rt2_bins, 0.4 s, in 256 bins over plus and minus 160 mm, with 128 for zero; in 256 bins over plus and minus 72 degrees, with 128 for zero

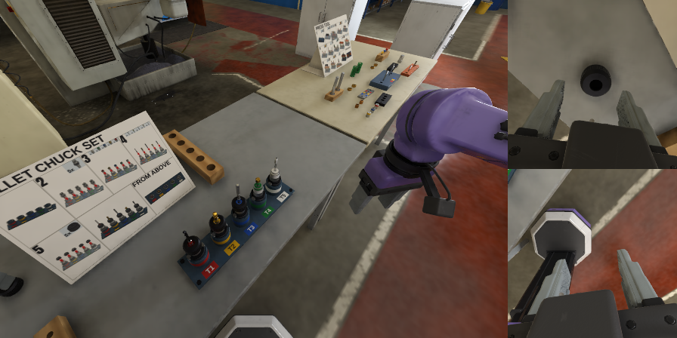R 356 -247 1104, 1 0 -100, 19 -98 0, 59. L 245 642 919, 0 -1 -100, 3 -100 1, 66. Base. Head 0 49. Camera 128 0 1471, 66 0 -75, 0 -100 0

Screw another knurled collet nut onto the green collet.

0 128 128 128 128 128 128 94 129 127 121 128 128 128 76 128 128 128 128 128
